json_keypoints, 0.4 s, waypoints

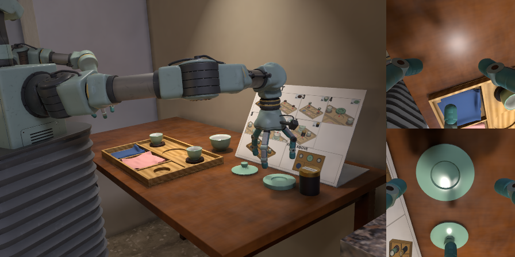R 432 -636 85, 0 1 -100, -57 82 0, 114, tips 0 -65 147, 56 32 147, -56 33 147. L 545 177 159, 16 -7 -98, 97 -15 17, 75, tips 0 45 146, 39 -23 146, -39 -23 146. Base. Camera -536 -987 442, 82 52 -24, 52 -85 -7
{"right": {"points": [431.5, -636.8, 205.1, 470.0, -691.3, 84.9, 393.7, -581.0, 85.3], "thumb": [0.0, -65.2, 146.9], "index": [56.5, 32.1, 146.6], "middle": [-56.1, 32.6, 146.8]}, "left": {"points": [525.3, 185.7, 276.8, 590.7, 170.1, 166.7, 498.4, 184.7, 150.7], "thumb": [0.0, 45.4, 146.3], "index": [39.3, -22.7, 146.4], "middle": [-39.4, -22.6, 146.2]}, "base": [0.0, 0.0, 0.000]}

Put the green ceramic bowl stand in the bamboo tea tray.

{"right": {"points": [429.4, -660.4, 196.5, 468.5, -715.7, 76.8, 390.2, -606.4, 76.2], "thumb": [0.0, -65.4, 146.8], "index": [56.5, 32.4, 147.2], "middle": [-56.4, 32.9, 146.7]}, "left": {"points": [525.5, 185.9, 276.9, 591.1, 170.2, 166.8, 498.1, 184.9, 150.6], "thumb": [0.0, 45.7, 146.3], "index": [39.5, -23.0, 146.5], "middle": [-40.2, -22.4, 146.2]}, "base": [0.0, -0.1, 0.000]}
